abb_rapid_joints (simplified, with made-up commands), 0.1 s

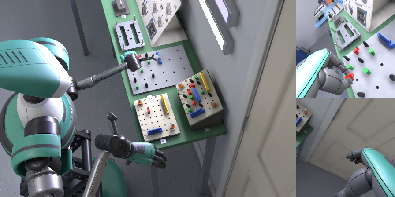R joints 101 84 -71 144 -100 87 -120, 350 -225 340, 0 0 -100, 100 0 0, 96, tips 15 -12 123, 21 106 124, 4 106 125, -13 107 122, -28 104 102. L joints 3 8 4 116 -36 -114 76, 364 387 67, -2 6 -100, 10 -99 -6, 0, tips 15 -35 124, 17 -55 125, 6 -44 67, -10 -40 59, -21 -40 54. Torso joints 333. Base. Camera 336 -831 1652, 4 55 -84, 99 -14 -4
T_ROB_R: MoveAbsJ [101.1,83.8,-71.3,144.0,-99.6,86.8,-120.0], v10, fine, tool0;
T_ROB_R: g_MoveTo 96.0;
T_ROB_R: Set_thumb [14.9,-12.0,123.1];
T_ROB_R: Set_index [21.1,105.7,124.2];
T_ROB_R: Set_middle [3.9,106.2,125.3];
T_ROB_R: Set_ring [-12.5,106.7,121.6];
T_ROB_R: Set_little [-28.2,104.4,102.2];
T_ROB_L: MoveAbsJ [3.2,8.4,4.0,115.7,-35.6,-114.0,75.5], v10, fine, tool0;
T_ROB_L: g_MoveTo 0.0;
T_ROB_L: Set_thumb [15.0,-35.0,124.0];
T_ROB_L: Set_index [17.0,-54.9,125.4];
T_ROB_L: Set_middle [6.2,-43.9,66.9];
T_ROB_L: Set_ring [-9.5,-39.8,58.9];
T_ROB_L: Set_little [-21.3,-40.1,53.7];
Set_torso [333.5];
Set_base [0.0,0.0,0.0];

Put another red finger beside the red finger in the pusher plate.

T_ROB_R: MoveAbsJ [101.2,83.7,-71.1,144.0,-99.4,86.9,-120.0], v10, fine, tool0;
T_ROB_R: Set_thumb [14.9,-11.9,123.1];
T_ROB_L: MoveAbsJ [0.7,11.7,1.0,121.4,-29.5,-111.0,66.0], v300, fine, tool0;
T_ROB_L: Set_thumb [16.0,-45.2,120.3];
T_ROB_L: Set_index [18.4,-44.3,121.3];
T_ROB_L: Set_middle [6.2,-43.9,64.7];
T_ROB_L: Set_ring [-9.6,-40.8,56.8];
T_ROB_L: Set_little [-21.2,-40.9,52.3];
Set_torso [332.6];
